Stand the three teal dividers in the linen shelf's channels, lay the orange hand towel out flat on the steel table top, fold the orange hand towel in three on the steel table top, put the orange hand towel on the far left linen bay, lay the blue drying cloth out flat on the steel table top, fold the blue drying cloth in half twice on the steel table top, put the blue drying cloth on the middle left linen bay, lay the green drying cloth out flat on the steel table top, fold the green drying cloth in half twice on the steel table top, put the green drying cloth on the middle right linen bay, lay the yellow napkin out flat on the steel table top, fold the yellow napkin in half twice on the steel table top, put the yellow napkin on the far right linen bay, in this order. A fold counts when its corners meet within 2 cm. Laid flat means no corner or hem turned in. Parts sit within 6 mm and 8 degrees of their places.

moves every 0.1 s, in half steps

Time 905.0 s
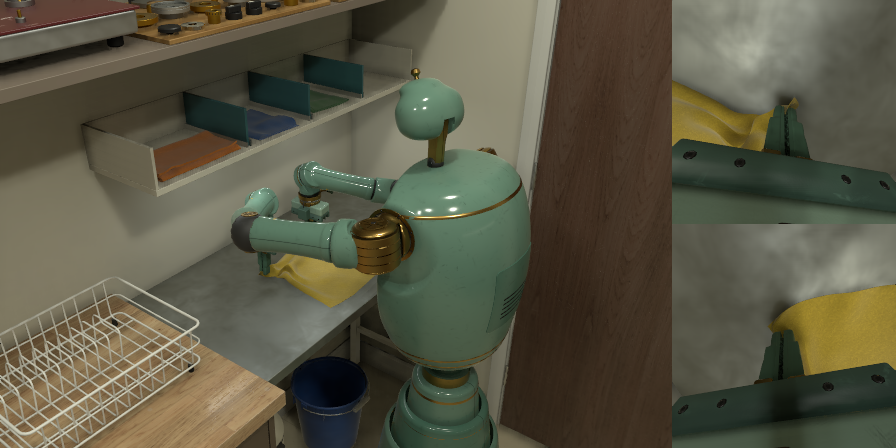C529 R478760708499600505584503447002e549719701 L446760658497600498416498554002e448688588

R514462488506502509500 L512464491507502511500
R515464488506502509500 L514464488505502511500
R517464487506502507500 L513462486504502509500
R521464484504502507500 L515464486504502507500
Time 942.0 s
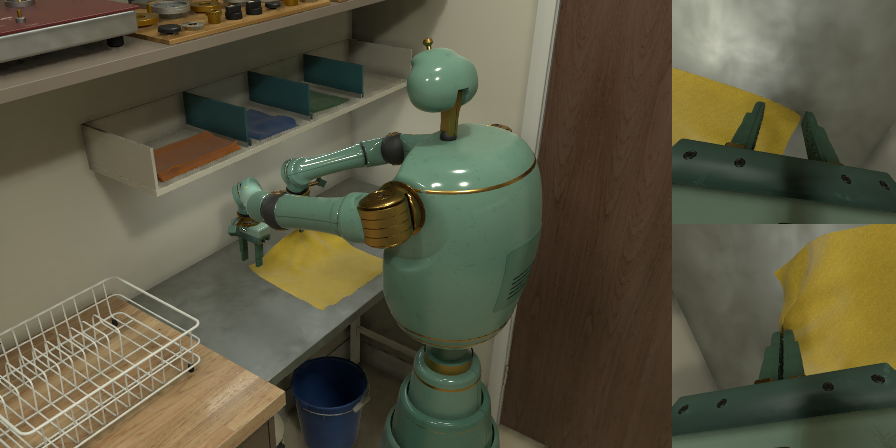C529 R470747698500598522579513440002e541681697 L436755664498600497421500561046e465681601

R500508500500500502500
R498514500499500502500
R498518500
R498522500497500503500
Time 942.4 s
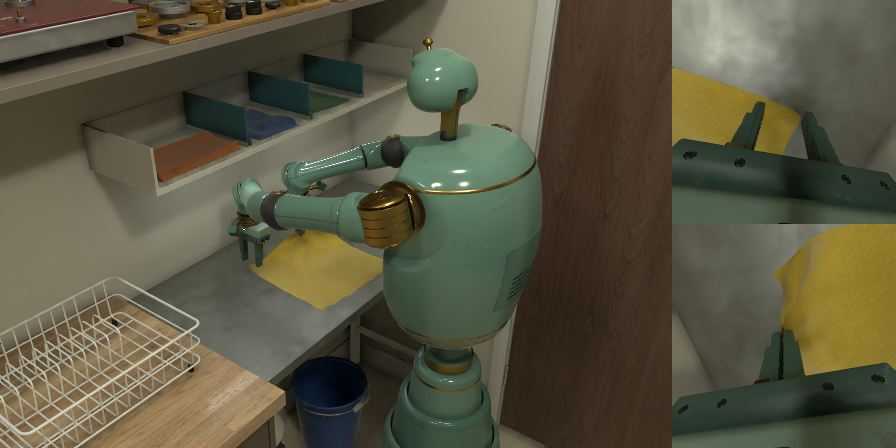C529 R470751698499598521578514440002e541683697 L436755664498600497421500561046e465681601

R500524500497500503500
R504524499495500505500
R507522494495498505500
R508524492493498506500
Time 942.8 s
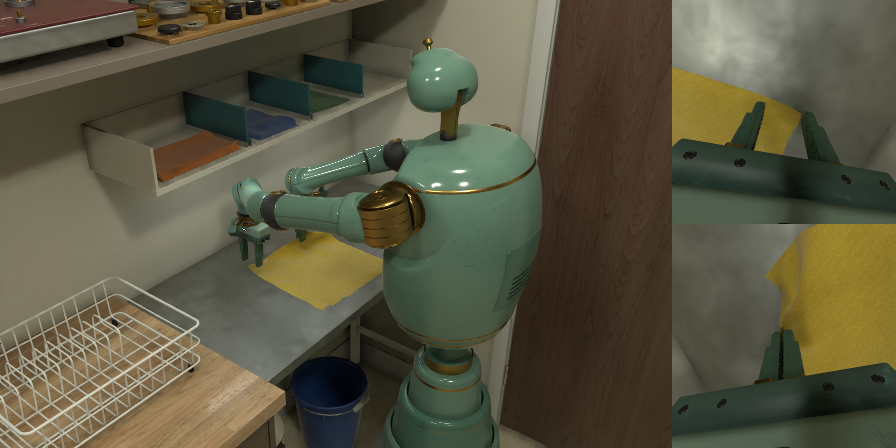C529 R471757697496598517578514440002e543686697 L436755664498600497421500561046e465681601

R508522492493498506500
R508520492493500506500
R508520492495500505500
R505514495497500503500
